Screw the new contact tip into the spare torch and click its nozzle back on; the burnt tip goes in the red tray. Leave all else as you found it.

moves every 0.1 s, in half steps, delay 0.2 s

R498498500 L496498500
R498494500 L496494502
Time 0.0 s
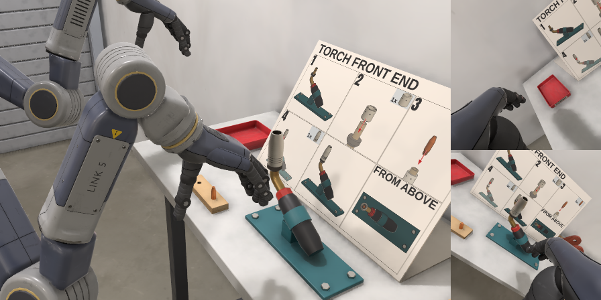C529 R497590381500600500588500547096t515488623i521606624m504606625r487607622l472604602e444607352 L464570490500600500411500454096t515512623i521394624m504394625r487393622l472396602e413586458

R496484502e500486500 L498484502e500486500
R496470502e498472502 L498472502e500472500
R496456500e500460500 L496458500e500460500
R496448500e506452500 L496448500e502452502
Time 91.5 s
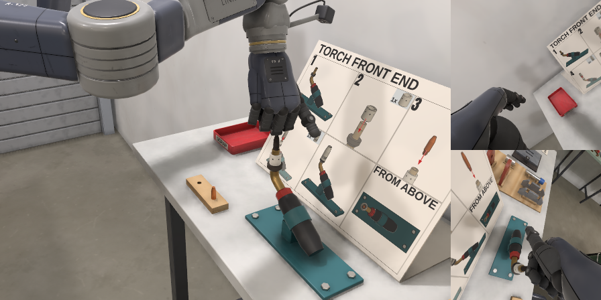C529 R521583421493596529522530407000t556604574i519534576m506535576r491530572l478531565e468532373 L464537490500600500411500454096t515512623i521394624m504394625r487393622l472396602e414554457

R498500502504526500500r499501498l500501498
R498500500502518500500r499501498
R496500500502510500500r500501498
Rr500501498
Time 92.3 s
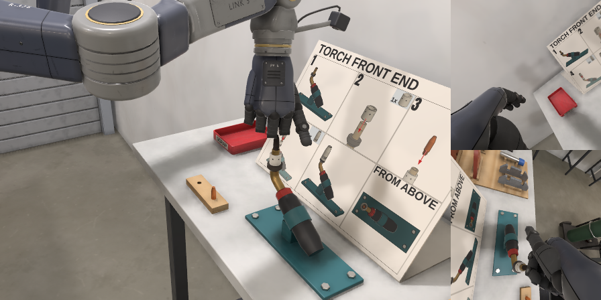C529 R522584422501594534496534406000t556604574i519534576m506535576r491533567l478533562e469533375 L464537490500600500411500454096t515512623i521394624m504394625r487393622l472396602e414553457

R496514500472500500500
R496514496474500500500
R494514496484496500500
R494512496494492500500
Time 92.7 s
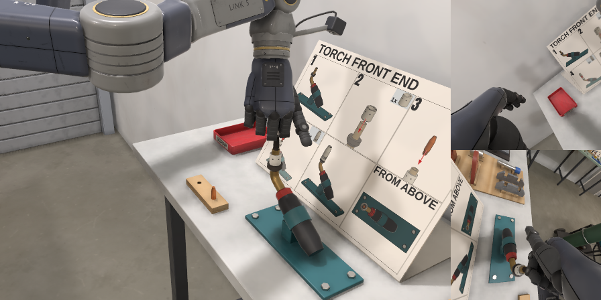C529 R522586421501598520496520402000t556604574i519534576m506535576r491533567l478533562e469533381 L464537490500600500411500454096t515512623i521394624m504394625r487393622l472396602e414553457

R496510498500484500500
R496512500500476500500i501500500m500500502
R494514500500468500500i501500501
R494516500500464502500i501500503m501501505e498498476
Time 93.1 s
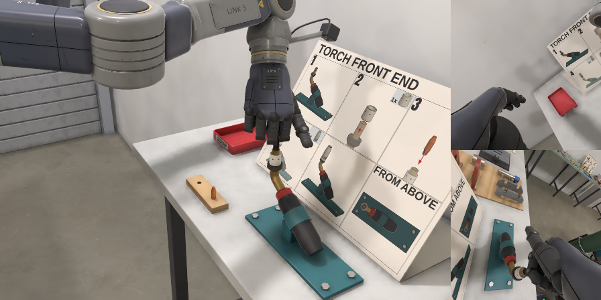C529 R521588420500599513503513401000t556604574i519533575m506534575r491533567l478533562e469534382 L464537490500600500411500454096t515512623i521394624m504394625r487393622l472396602e414553457

R494516500502464502500
R494518502502462502500i500501504
R494520502502462502500i500502505m500502503
R492522502502462502500i499502505m500502502
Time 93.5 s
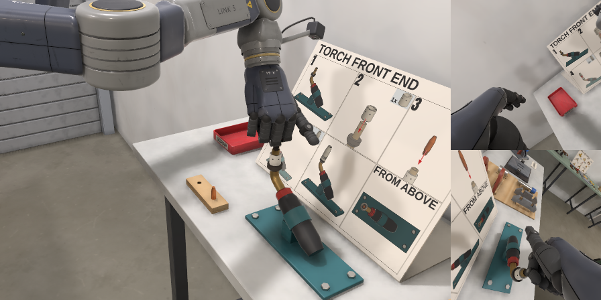C529 R521589420498599512525512404000t556604574i520532574m506533575r491533567l478533562e469532377 L464537490500600500411500454096t515512623i521394624m504394625r487393622l472396602e414554457

R492526502500462502500
R492528502500462504500i499502505
R492530502502464504500i499502505e492508472
R492532502502464504500e492506472
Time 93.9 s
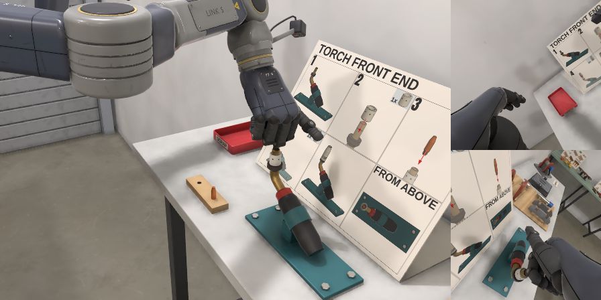C529 R521589420495599511550512414000t556604574i520533574m506534576r491533567l478533562e468532371 L463537490500600500411500454096t515512623i521394624m504394625r487393622l472396602e414554457

R492534500502462504500i500502505e492508472
R492534500502464504500i501502505m500501502
R494534500502478504500i502502505
R494534500
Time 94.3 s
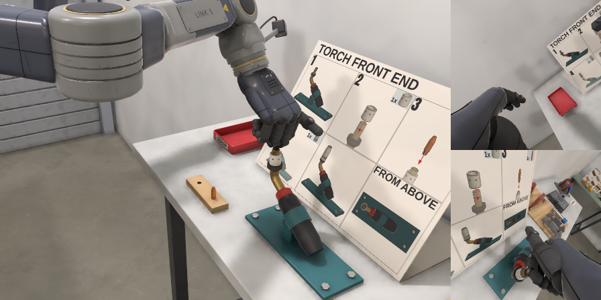C529 R520589420492599509572511431000t556604574i519533574m506534575r491533567l478533562e466531365 L463537490500600500411500454096t515512623i521394624m504394625r487393622l472396602e414554457

hold
Ri500502505 L502500500
R492532502500496506500i499502505m500501503
R492532502500482506500
R492530502502470506500i499502505
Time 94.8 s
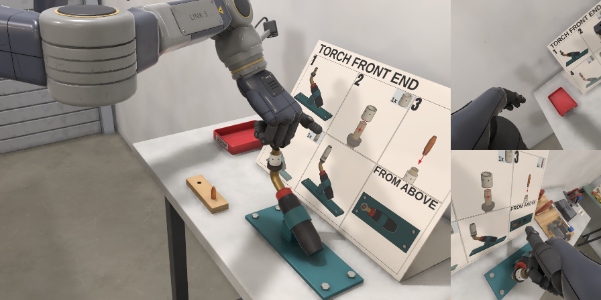C529 R520589419492599508580511441000t556604574i521534573m506534573r491533567l478533562e466531362 L463537490500600500411500454096t515512623i521394624m504394625r487393622l472396602e414553457

R490530502502464506500i499502505m500501503
R488530500500462506500
R488530500500462506500m500500502e488510474
R490524500502462504500i500501504e488506474
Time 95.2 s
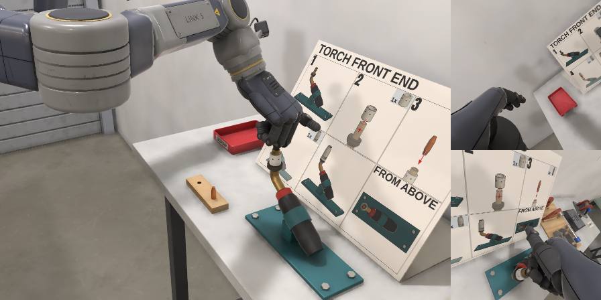C529 R520589419491599506588511453000t556604574i520534573m506534573r491533567l478533562e464532358 L463537490500600500411500454096t515512623i521394624m504394625r487393622l472396602e414553457

R488524500502462504500i501500503e486508472
R488524500500462504500m500501503
R486524498500462506500i501499502
R486522498500462506500i501499501m500501502
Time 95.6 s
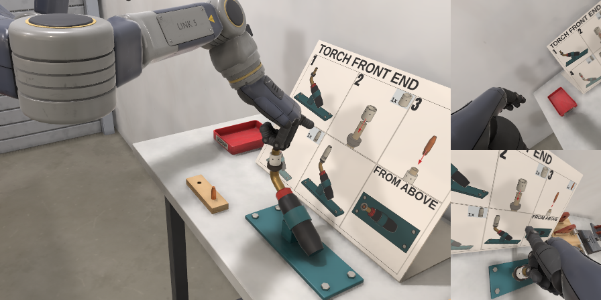C529 R519590418489599502598511483000t556604574i519535575m506533572r491533567l478533562e462531352 L463537490500600500411500454096t515512623i521394624m504394625r487393622l472396602e414554457

R486520496500462504500i501498500
R484520496500462504500i500497500e486508478
R484520494500462504500i499497499
R486520494500462502500i498497499
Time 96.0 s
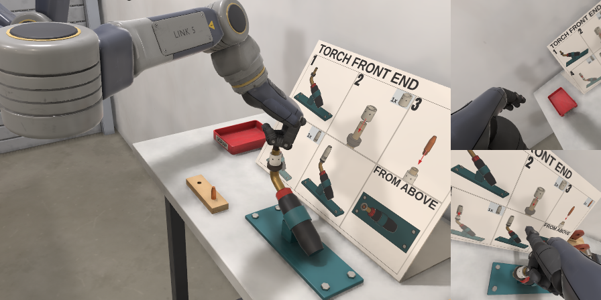C529 R519590418488599498599512511000t556604574i521534575m506533571r491533567l478533562e459533347 L464537490500600500411500454096t515512623i521394624m504394625r487393622l472396602e414553457

R488520496500462502500i498498499m500500502
R488520496500462504500
R488520496500464504500i499498500
R490520496498464502500i500498501e494514494
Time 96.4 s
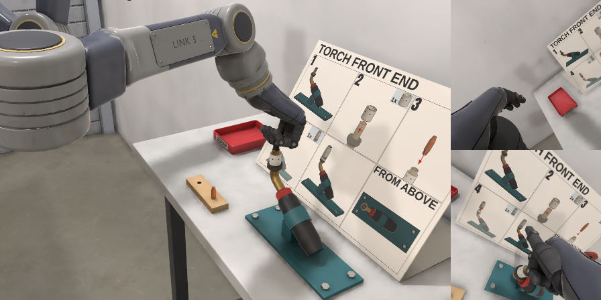C529 R519591417489599495592512538000t556604574i519533575m506533571r491533567l478533562e456534343 L464537490500600500411500454096t515512623i521394624m504394625r487393622l472396602e414553457

R490520494498462502500i501499501e494514494
R492520494498464502500i501499501m500500502e496518498
R492520496500476504500i501500501
hold
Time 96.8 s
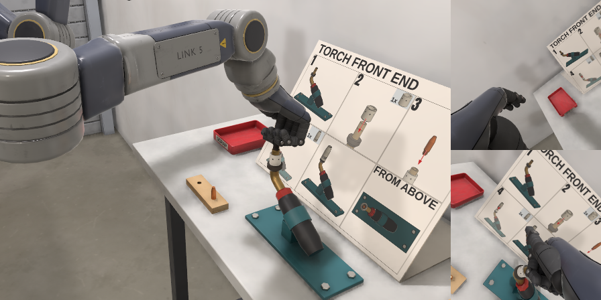C529 R519591416490599492580512558000t556604574i518533576m506533570r491533567l478533562e455535342 L464537490500600500411500454096t515512623i521394624m504394625r487393622l472396602e414553457

R490520496498498502500m500501502
hold
hold
R494522496498484504500m500500502
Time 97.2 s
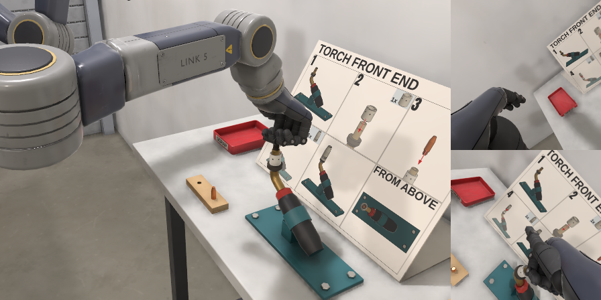C529 R519591416491599492572512569000t556604574i520533576m506533570r491533567l478533562e455537342 L464537490500600500411500454096t515512623i521394624m504394625r487393622l472396602e413553457

R496522496498468504500
R496522494498462502500m500500502
R496522494498462502500
R498524494496462502500m500500501
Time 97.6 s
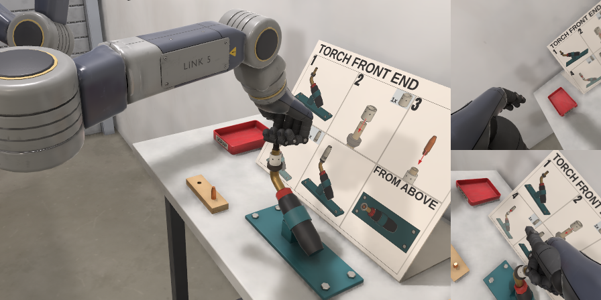C529 R519591416492599491566512574000t556604574i520533576m507533569r491533567l478533562e455538343 L463537490500600500411500454096t515512623i521394624m504394625r487393622l472396602e413553457

R498524494496462502500e512508518
R498524494498462502500i500500501m500501502
R500526494498462502500i500500501
R500526494496462504500
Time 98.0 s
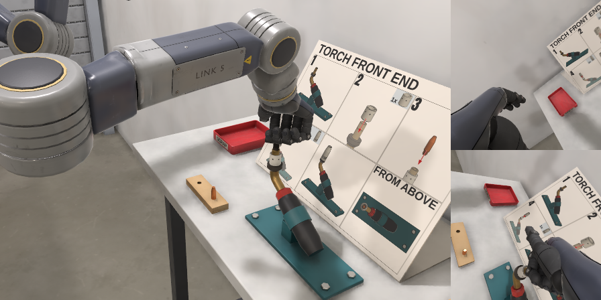C529 R520591415496599488540512591000t556604574i520533576m507532568r491533567l478533562e457540345 L463537490500600500411500454096t515512623i521394624m504394625r487393622l472396602e414553457

R500526494496462504500
R502526494496462502500m500500502
R504526494496462502500i500500501
R504526494496462502500
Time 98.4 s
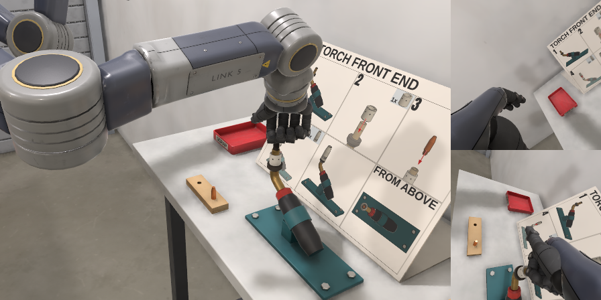C529 R520591415499599488514512598000t556604574i520533575m506533567r491533567l478533562e459541350 L463537490500600500411500454096t515512623i521394624m504394625r487393622l472396602e414553457

R506524494496464502500
R506524494496464502500e516496538
R504524494496464502500m500500501e516492538
R506524496496462502500
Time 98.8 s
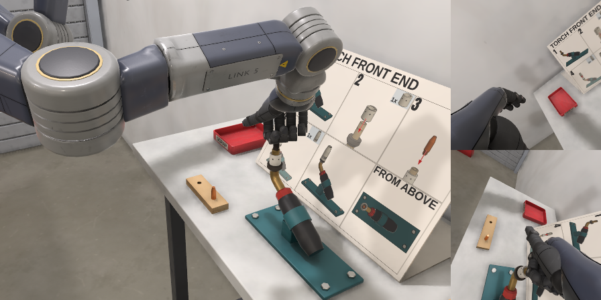C529 R521591415502599488489513599000t556604574i520533574m506532567r491533567l478533562e463541357 L463537490500600500411500454096t515512623i521394624m504394625r487393622l472396602e414553457

R506524496496462502500i500500501
R506524496496464500500
R508524496496464500500
R508524496496464502500
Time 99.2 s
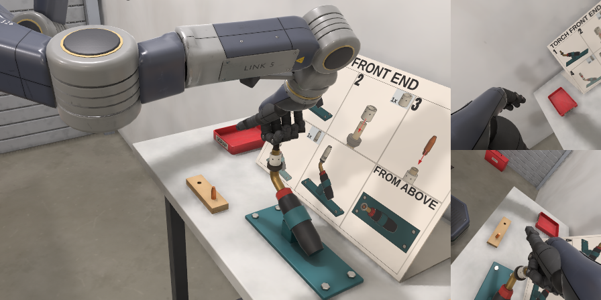C529 R522591415505599488462513592000t556604574i520533574m506532566r491533567l478533562e466538365 L463537490500600500411500454096t515512623i521394624m504394625r487393622l472396602e414553457

R508524498496464502500
R508524498498464500500i500500501
R508524498498468500500
R508524498496480500500
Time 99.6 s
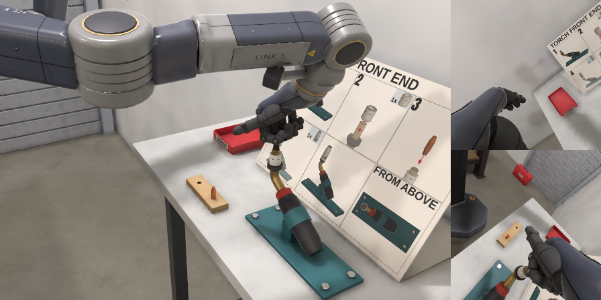C529 R523591416509599490435513575000t556604574i520533573m506533566r491533567l478533562e469536377 L463537490500600500411500454096t515512623i521394624m504394625r487393622l472396602e414553457

Rm500500501
hold
hold
R502518498
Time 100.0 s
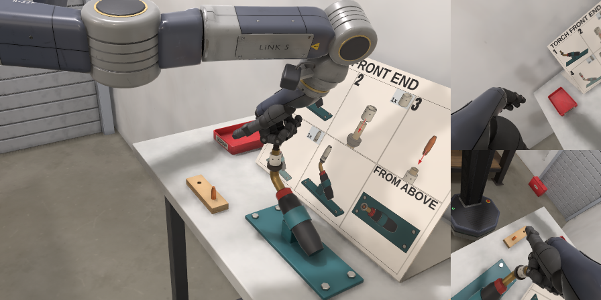C529 R523591416511599492424514564000t556604574i520533573m506533567r491533567l478533562e469534385 L463537490500600500411500454096t515512623i521394624m504394625r487393622l472396602e414553457

R500512500
R500506500
R500502502
R500496504
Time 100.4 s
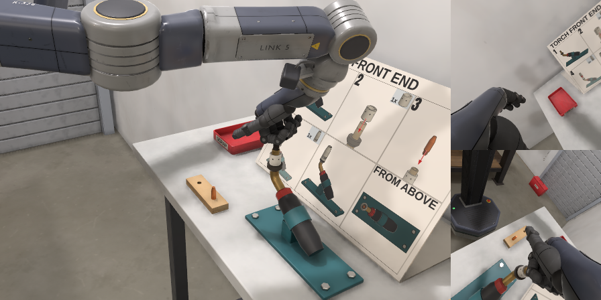C529 R523591416511599491424514564000t556604574i520534574m506533567r491533567l478533562e469535384 L463537490500600500411500454096t515512623i521394624m504394625r487393622l472396602e414553457

R500492504m500499499
R500488504i500499498
R500484504m500500498
R498482506
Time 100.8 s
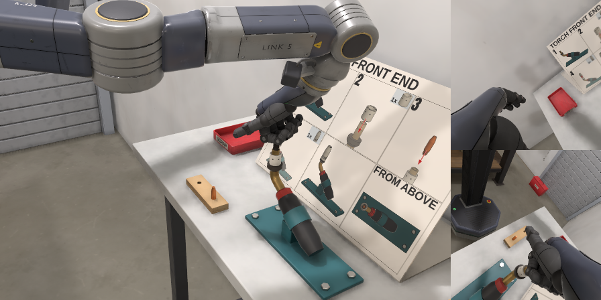C529 R523590415511599491424514564000t556604574i519534576m506534569r491533567l478533562e469534383 L464537490500600500411500454096t515512623i521394624m504394625r487393622l472396602e414553457

R496482506i500499498
R496482506i500500501m500499500
R494484502i500501501
hold
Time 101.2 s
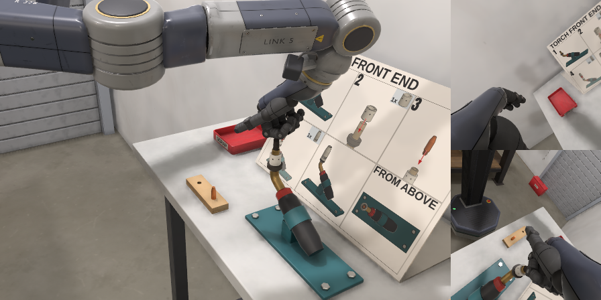C529 R524588416511599491424515564000t556604574i519533574m506534567r491533567l478533562e469533383 L464537490500600500411500454096t515512623i521394624m504394625r487393622l472396602e414553457

hold
hold
hold
hold
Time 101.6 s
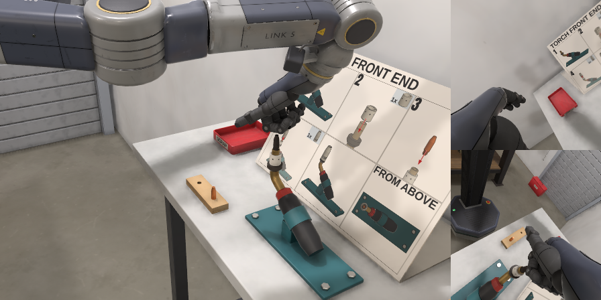C529 R524586416511599490424514564000t556604574i519534575m506533568r491533567l478533562e469532383 L464537490500600500411500454096t515512623i521394624m504394625r487393622l472396602e414553457

hold
R492498502
R490500500
R492500500
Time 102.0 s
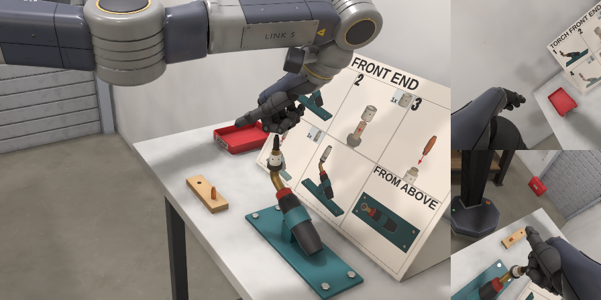C529 R524586416511599491424514564000t556604574i519534575m506533568r491533567l478533562e469532383 L464537490500600500411500454096t515512623i521394624m504394625r487393622l472396602e414553457

hold
hold
hold
R494494500502506502500
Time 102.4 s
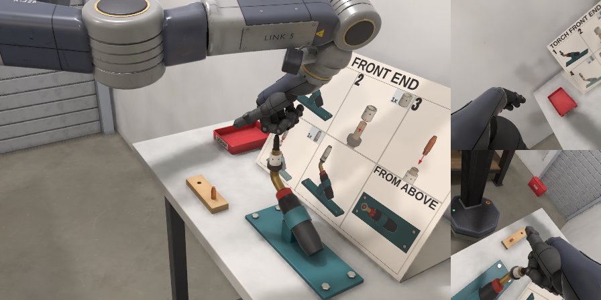C529 R523586416511599491424514564000t556604574i519534575m506533568r491533567l478533562e469532382 L464537490500600500411500454096t515512623i521394624m504394625r487393622l472396602e414553457

R494490500502514502500
R494486500502524502500
R492486502504530504500e496500468
R492484502506532504500e496500464
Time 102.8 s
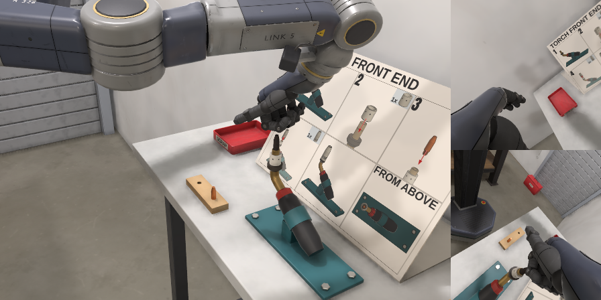C529 R523585416509599491429513569000t556604574i519534575m506533568r491533567l478533562e469532380 L464537490500600500411500454096t515512623i521394624m504394625r487393622l472396602e414553457

R492482504506532502500e494504460
R492484504506532502500e492506460
R492486502506532502500
R492484502506532502500
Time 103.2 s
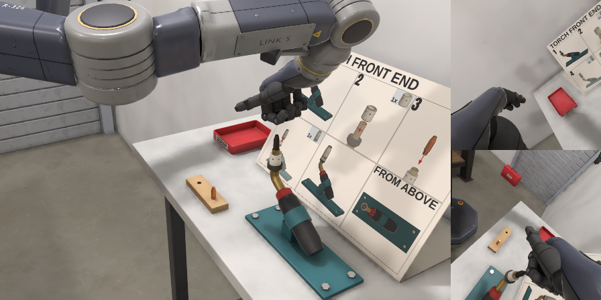C529 R522582417504600493448508585000t556604574i519534575m506533568r491533567l478533562e468533371 L464537490500600500411500454096t515512623i521394624m504394625r487393622l472396602e414553457

R494484502506530502500
R494484502506530502500
R494484504506530502500
R494486504506526500500
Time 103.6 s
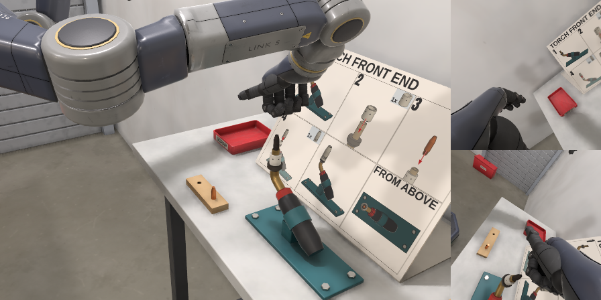C529 R522579417501600496467504594000t556604574i519534575m506533568r491533567l478533562e465535362 L464537490500600500411500454096t515512623i521394624m504394625r487393622l472396602e414553457

R494488502504518500500
R496492502502510500500
hold
hold
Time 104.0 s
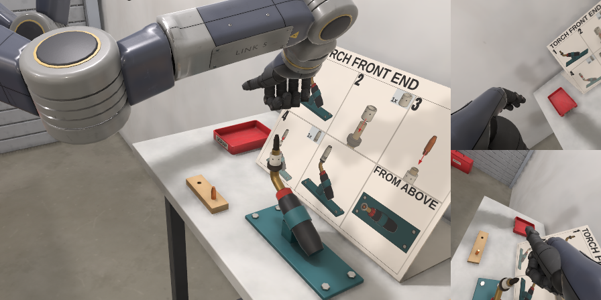C529 R521576418500600500486500599000t556604574i519534575m506533568r491533567l478533562e463537355 L464537490500600500411500454096t515512623i521394624m504394625r487393622l472396602e414553457

hold
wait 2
R498498498
hold
hold
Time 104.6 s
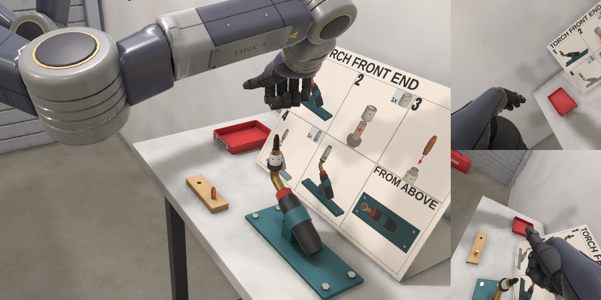C529 R521576418500600500487500599000t556604574i519534575m506533568r491533567l478533562e462537355 L464537490500600500411500454096t515512623i521394624m504394625r487393622l472396602e414553457

hold
Rt503498501i500499504m500500501
Rt519481512i501504526m500501514
Rt521453530i502529548m499517541r500502500l500501500
Rt500424544i504564544m499547553r500504500l501503499
Rt457410539i503563522m500564541r500505501l502504500
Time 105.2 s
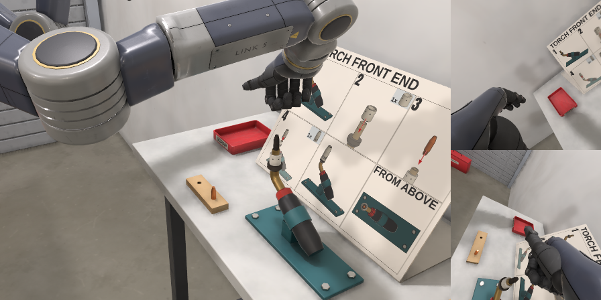C529 R521576417500600500487500599000t561600577i520533583m506532571r491533567l478533562e462537355 L464537490500600500411500454096t515512623i521394624m504394625r487393622l472396602e414553457

Rt442427521i502543501m501551518r500504500l501503499
Rt458456504i501517497m501533503r499504499l501503499
Rt482481497m501515499l500502498
Rt491494498
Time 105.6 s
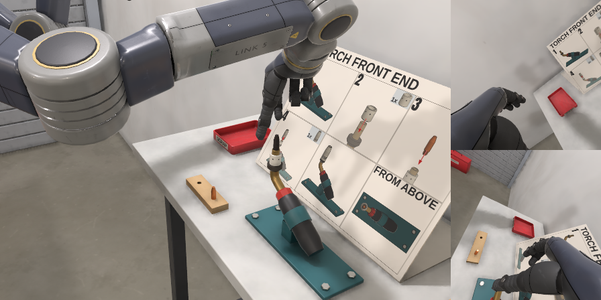C529 R521576417500600500486500599074t538506626i523599626m505591626r491538567l479537562e462537355 L464537490500600500411500454096t515512623i521394624m504394625r487393622l472396602e414553457

Rt494501500i500498500m500500499
R496498502500506500500t496511501i500490500m500490500
R496500502500514500500t499515501i500489500m500487500
R496500500502522500500t499513500m500487500e490502480
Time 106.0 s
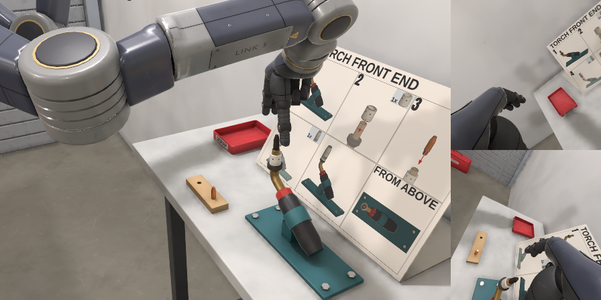C529 R521576417500600500487500599096t516489623i524603625m506606625r490540566l479539560e462537355 L464537490500600500411500454096t515512623i521394624m504394625r487393622l472396602e414553457

R496500500502530500500t499511500i500491499m500488500
R496498500502536498500t500512500i500488500m500488500
R496500500502536498500t500514500i500488500m500488500
R496500500502536500500t500512500i500488500m500488500e482498472
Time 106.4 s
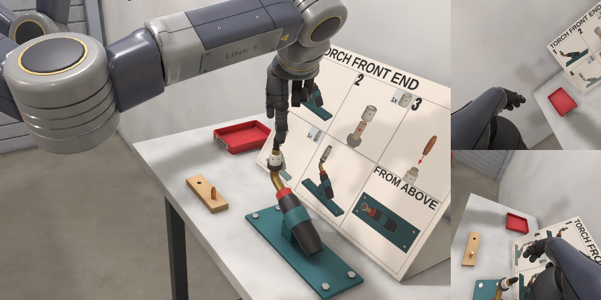C529 R521576418500600501503499600070t515505624i524590625m506590625r490541566l479539560e460537350 L464537490500600500411500454096t515512623i521394624m504394625r487393622l472396602e414553457

R496500500502536500500t500510500i500488500m500488500
R496498500502536498500t500509500i500488500m500488500
R494500500504536498500t500499500i500499500m500499500
R494500500504536498500t500505499i500498499m500497499r500500499l500501499
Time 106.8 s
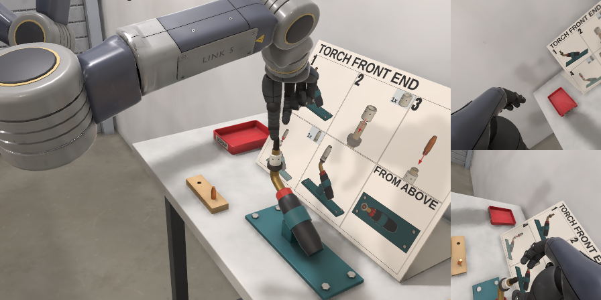C529 R521577417500600502530498595040t515520625i524574625m506575625r490541566l479539560e456537343 L464537490500600500411500454096t515512623i521394624m504394625r487393622l472396602e414554457

R496500500502536498500t500504500i500497500m500497500r500499500l500501500e490482484
R498500502500538498500t500503500i500497500m500497500
R496500502500538498500t501505499i500496500m500497500r500500499l500500499
R496500502502536498500t500501500i500500501m501500500r500501500l500499500
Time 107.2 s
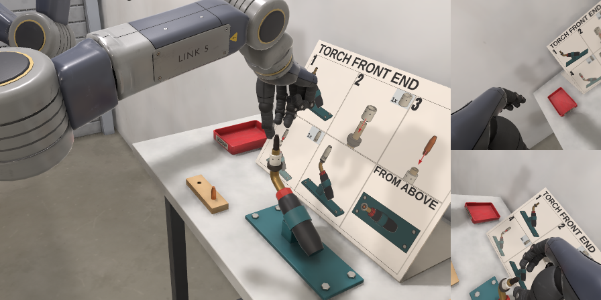C529 R521577417503600504555495583029t515525624i524569625m506569625r490540565l479539559e452536338 L464537490500600500411500454096t515512623i521394624m504394625r487393622l472396602e414554457

R496500502502536498500t500504499i500498499m500498499
R496500502502536498500t500498500i500499500m500500501r500500501
R496500502502536498500t500499501i500500499
R496498502502536498500t500498501i500501501m500500501e508480508
